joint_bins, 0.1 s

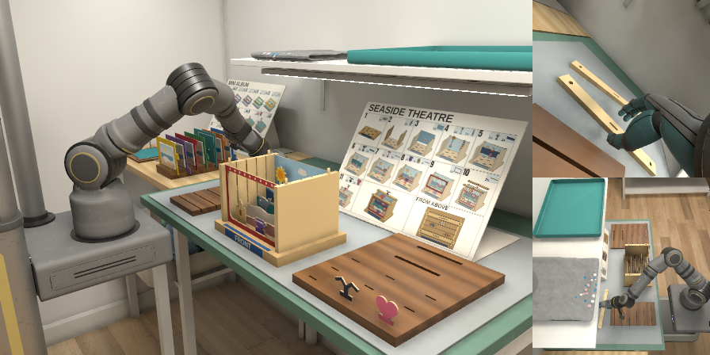R joints 42 52 64 106 -111 44 89, 589 54 34, 15 -2 -99, 98 -13 15, 37, tips 13 26 104, 18 75 105, 3 75 106. Torso joints 474. Base. Camera -195 -1004 445, 55 78 -29, 82 -58 -2

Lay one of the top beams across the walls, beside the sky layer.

128 128 128 126 131 128 125 113 128 128 128 128 126 128 128 125 128 128 128 128 128
